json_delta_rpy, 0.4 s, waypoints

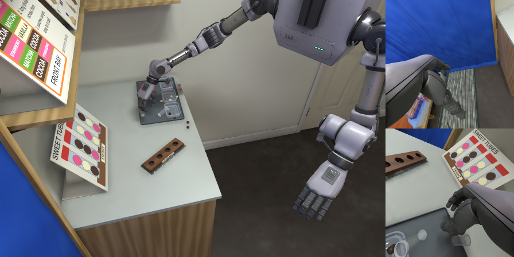R 405 -599 91, 0 0 -100, 99 13 0, 38, tips 15 20 125, 23 73 125, 5 73 126, -11 40 66, -27 38 60. L 457 313 314, 0 0 -100, -100 0 0, 96, tips 15 12 123, 26 -105 124, 5 -106 125, -16 -106 122, -40 -102 103. Base. Camera 1023 394 1040, -50 -52 -70, -72 69 0

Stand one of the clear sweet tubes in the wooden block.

{"right": {"position": {"x": -10.6, "y": 4.5, "z": 5.4}, "rotation": {"roll": -2.7, "pitch": -0.2, "yaw": 3.4}, "thumb": {"thumb_x": 0.0, "thumb_y": 0.3, "thumb_z": 0.0}, "index": {"index_x": 0.1, "index_y": -0.7, "index_z": 0.0}, "middle": {"middle_x": 0.0, "middle_y": 0.0, "middle_z": -0.5}, "ring": {"ring_x": 0.2, "ring_y": -0.6, "ring_z": 0.6}, "little": {"little_x": 0.0, "little_y": 0.0, "little_z": 0.1}}, "base": {"forward": 0.0, "left": -0.1, "turn_left": 0.0}}
